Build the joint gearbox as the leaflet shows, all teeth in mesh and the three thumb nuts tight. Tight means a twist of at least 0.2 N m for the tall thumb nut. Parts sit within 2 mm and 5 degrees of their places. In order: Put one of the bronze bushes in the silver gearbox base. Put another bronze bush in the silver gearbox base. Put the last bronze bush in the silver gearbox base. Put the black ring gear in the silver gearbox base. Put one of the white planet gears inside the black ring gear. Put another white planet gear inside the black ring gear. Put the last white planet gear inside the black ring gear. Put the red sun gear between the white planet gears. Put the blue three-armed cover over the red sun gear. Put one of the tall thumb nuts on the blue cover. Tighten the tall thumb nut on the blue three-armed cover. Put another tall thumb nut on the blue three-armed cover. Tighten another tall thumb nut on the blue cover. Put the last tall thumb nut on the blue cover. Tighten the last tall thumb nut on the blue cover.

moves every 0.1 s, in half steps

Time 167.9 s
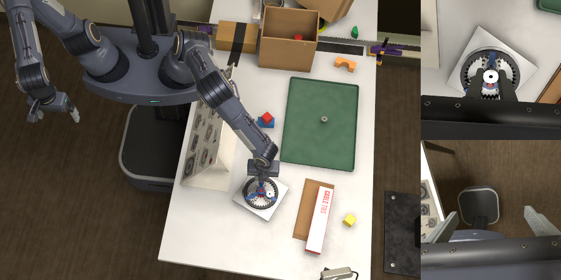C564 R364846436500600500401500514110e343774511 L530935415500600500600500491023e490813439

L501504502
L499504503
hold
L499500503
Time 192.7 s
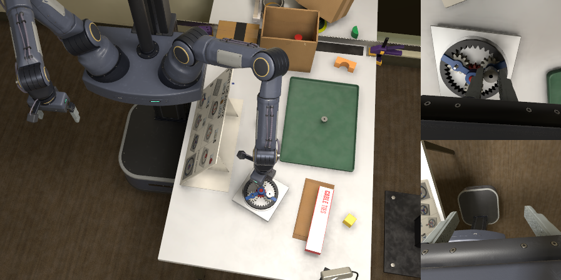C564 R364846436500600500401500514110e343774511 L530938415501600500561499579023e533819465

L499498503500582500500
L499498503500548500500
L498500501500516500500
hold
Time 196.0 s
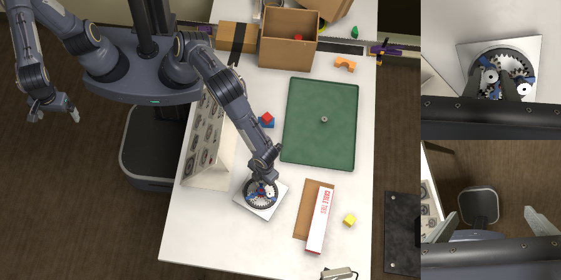C564 R364846436500600500401500514110e343774511 L530938415500600501577500436030e498813441

L498498501499402498500
L499498503500418500500
L499498503500452500500
hold
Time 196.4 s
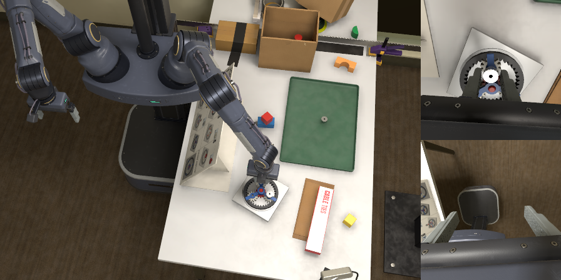C564 R364846436500600500401500514110e343774511 L530938415500600500598500480030e492815438

hold
hold
hold
hold
L499500503500530500500
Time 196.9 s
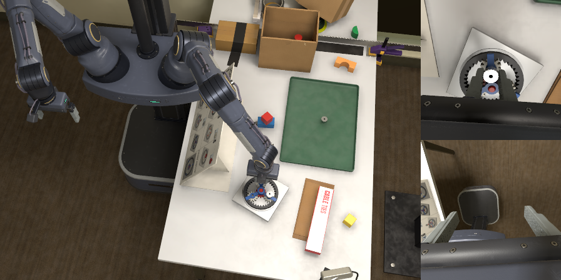C564 R364846436500600500401500514110e343774511 L530938415500600500597500477023e492815438

L499500503500564500500
L499500503500586500500
L499500503500600500500
L499500503500606500500
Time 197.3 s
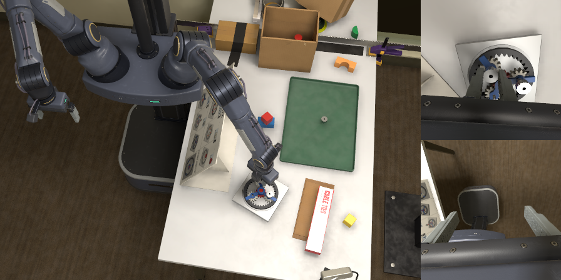C564 R364846436500600500401500514110e343774511 L530938415501600500562500422023e497813441

L499500503501606502500
L499500503501606502500e541496521
L499500503501608502500
L499500503500606500500
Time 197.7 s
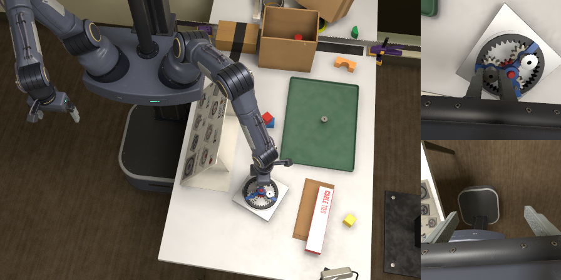C564 R364846436500600500401500514110e343774511 L530938415500600500488500401023e505812445

L499500503500606500500
L499500503501606502500
L499500503501604502500
L499500503500606500500
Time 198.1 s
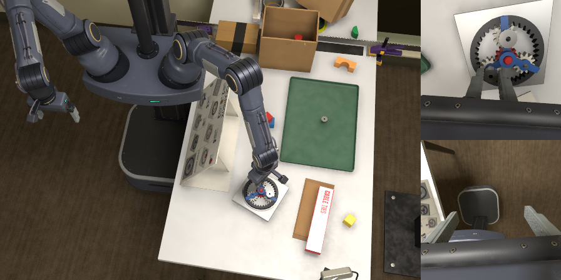C564 R364846436500600500401500514110e343774511 L530939415500600500421501439023e512812450

L499498503500604500500
L499498503500604500500
L499498503500604500500
L499498503500606500500
